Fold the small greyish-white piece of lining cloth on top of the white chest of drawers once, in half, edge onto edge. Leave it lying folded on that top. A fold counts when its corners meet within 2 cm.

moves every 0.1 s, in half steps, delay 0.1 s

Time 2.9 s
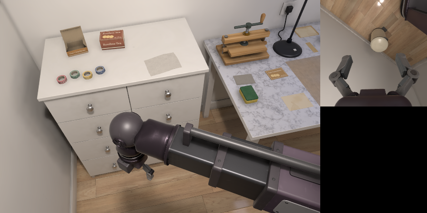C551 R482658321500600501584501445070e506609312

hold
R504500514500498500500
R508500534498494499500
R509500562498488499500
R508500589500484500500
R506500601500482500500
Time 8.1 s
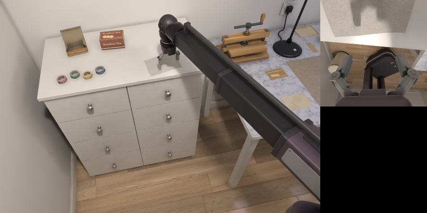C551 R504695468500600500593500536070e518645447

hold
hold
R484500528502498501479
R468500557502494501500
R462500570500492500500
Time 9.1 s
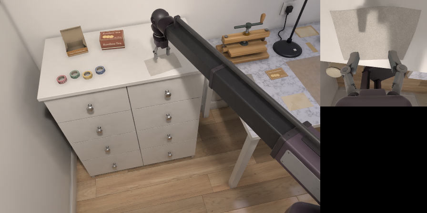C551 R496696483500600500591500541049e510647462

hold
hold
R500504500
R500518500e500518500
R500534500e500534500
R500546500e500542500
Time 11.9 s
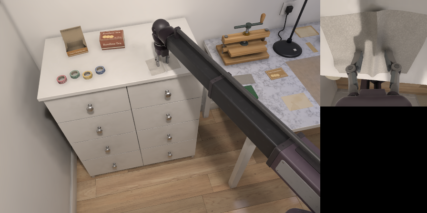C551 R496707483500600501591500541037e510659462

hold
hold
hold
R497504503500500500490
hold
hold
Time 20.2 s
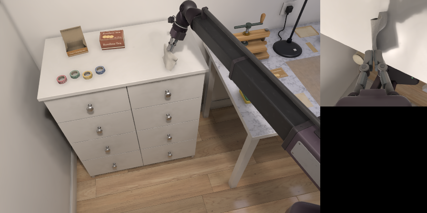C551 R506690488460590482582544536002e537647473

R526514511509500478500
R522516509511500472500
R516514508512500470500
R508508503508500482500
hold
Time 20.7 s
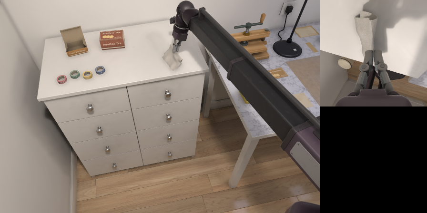C551 R513694490481598491590521539002e533646472

R500500500
hold
R500502500
R500510500e498510499
R500522500e498522499
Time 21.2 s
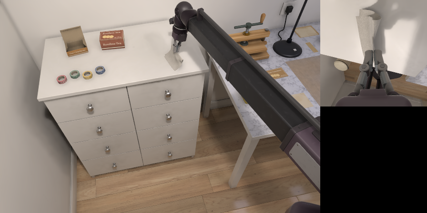C551 R513695490484598492590518540002e532646471

R500528500e498528499
R500524500e498524499
hold
hold
hold
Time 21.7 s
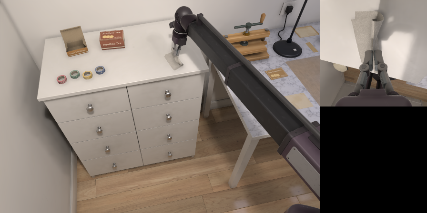C551 R513700490484598492590518540002e532652471

hold
R509500505501500496500
R518502508504498495500
R522502509504498493500
R522502509505500491500
R520502511506500489500
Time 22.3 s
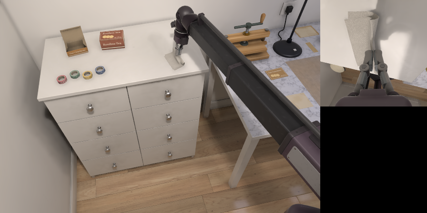C551 R516700492487599494590514541002e533652472

R516502508504500489500
R509500505
R504500501
hold
hold
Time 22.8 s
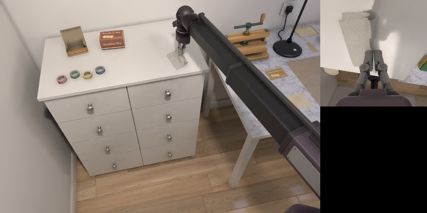C551 R520700493494600497591507541002e534652472

hold
R500504500
R500514500e499514497
R500524500e499524497
R500526500e499526497
R500516500e499516497
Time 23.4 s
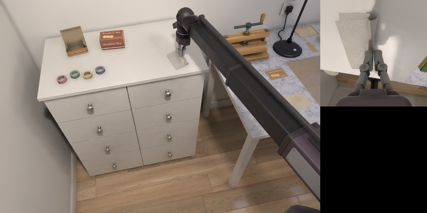C551 R520703493494600497591507541002e534654472

R500504500
hold
hold
hold
R507498504497502508500
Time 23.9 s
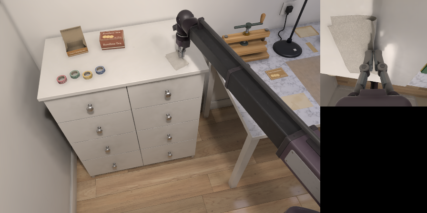C551 R520705493494600497591507541002e534656472

R513496506494502517500
R516494508492500523500
R513492504491500520519
R508494503494500513500
R504496501498500506538
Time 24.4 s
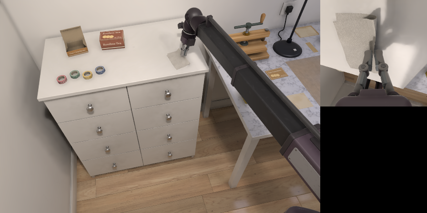C551 R523704495479597491589523539008e542656475

R502498501499500504500
R502498501
hold
hold
hold
R500494500
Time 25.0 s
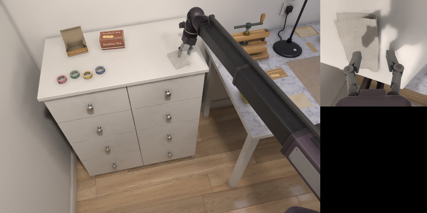C551 R523704495476597490588525539042e544656476

R500484500e500484500
R500468500e500470500
R500454500e502460501
R500442500e503454503
R500442500e504456501
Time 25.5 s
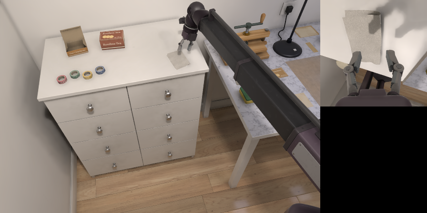C551 R523696495476597490588526539042e544650476

R500444500e504456501
R500444500e502456501
R500444500e502456501
R500448500e500456500
R500460500e496460499
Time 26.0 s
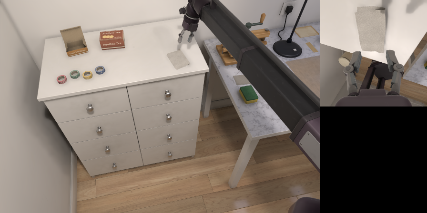C551 R523684495476596490588526539042e545638476

R500478500e498478499
hold
hold
R500502500
hold
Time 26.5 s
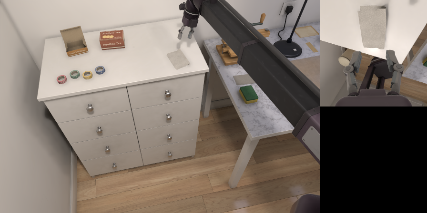C551 R523680495477597490588525539042e544632476

R500500494500500500528
R503506461504500489500
R504510419510500476500
R506506394513500468500
R505504396513500468500
R504502436509500480500
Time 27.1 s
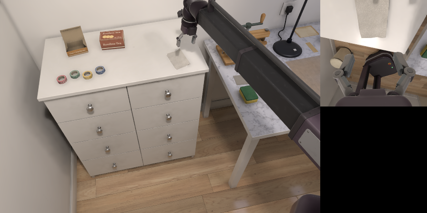C551 R524681480491600496591510540068e539633459

R503500480
hold
R499500502
hold
hold
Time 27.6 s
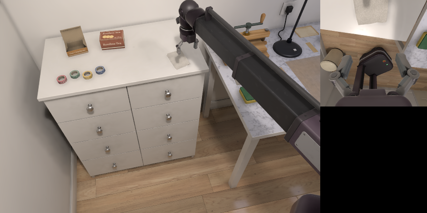C551 R524681472500600500591500540070e536633449

hold
hold
hold
R500500500
hold
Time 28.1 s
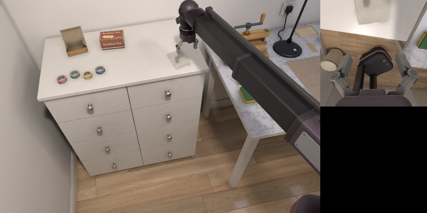C551 R524681472500600500591500540070e536633449

hold
hold
hold
hold
hold
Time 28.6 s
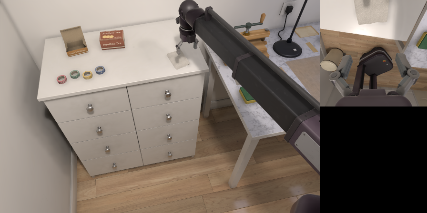C551 R524681472500600500591500540070e536633449

done
